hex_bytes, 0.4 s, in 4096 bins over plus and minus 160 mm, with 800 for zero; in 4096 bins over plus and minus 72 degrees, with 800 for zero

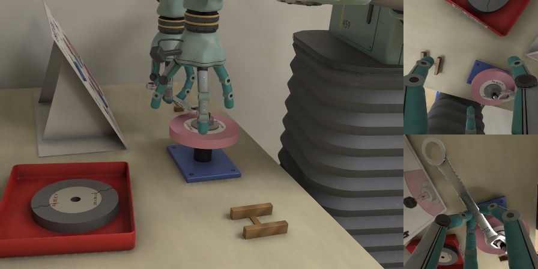R -50 375 1065, 0 100 0, 86 0 -51, 9, tips 0 -5 145, 24 12 146, -4 3 145. L 10 325 860, 0 100 0, -93 0 36, 142, tips 0 82 147, 71 -41 146, -71 -41 146. Base. Camera 493, 3 40 92, 100 -6 0

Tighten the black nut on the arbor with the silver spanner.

7E98808097FF7FF805E4F800800800800800800800800800800800800800800800000800800800800800800800800800800800800
